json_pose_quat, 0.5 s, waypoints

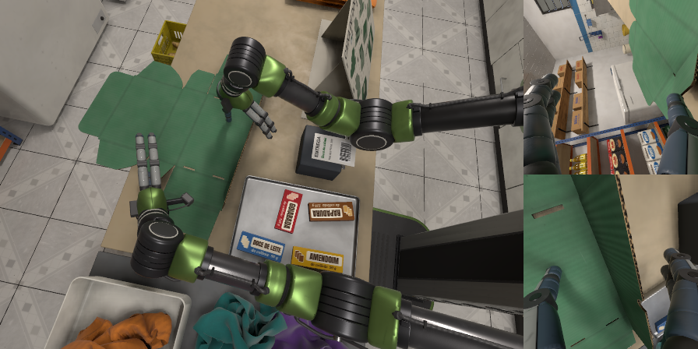R 685 -184 43, -33 9 -94, -90 26 35, 126, tips 0 -75 146, 12 74 147, -12 73 146. L 870 19 140, 48 -87 -10, 21 23 -95, 126, tips 0 83 142, 12 -74 146, -12 -74 147. Base. Camera 590 201 727, 3 -34 -94, -97 -24 5
{"right": {"position": [0.685, -0.184, 0.043], "rotation": [0.107, 0.592, -0.786, -0.140], "gripper": 0.126, "thumb": [0.000, -0.075, 0.146], "index": [0.012, 0.074, 0.147], "middle": [-0.012, 0.073, 0.146]}, "left": {"position": [0.870, 0.019, 0.140], "rotation": [0.261, -0.075, 0.738, -0.618], "gripper": 0.126, "thumb": [0.000, 0.083, 0.142], "index": [0.012, -0.074, 0.146], "middle": [-0.012, -0.074, 0.147]}, "base": [0.000, 0.000, 0.000]}

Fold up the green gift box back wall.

{"right": {"position": [0.683, -0.177, 0.052], "rotation": [0.132, 0.594, -0.775, -0.171], "thumb": [0.000, -0.073, 0.146], "middle": [-0.012, 0.074, 0.146]}, "left": {"position": [0.877, 0.040, 0.125], "rotation": [0.245, -0.081, 0.734, -0.628], "thumb": [0.000, 0.074, 0.146], "middle": [-0.012, -0.074, 0.146]}, "base": [0.000, 0.000, -0.001]}
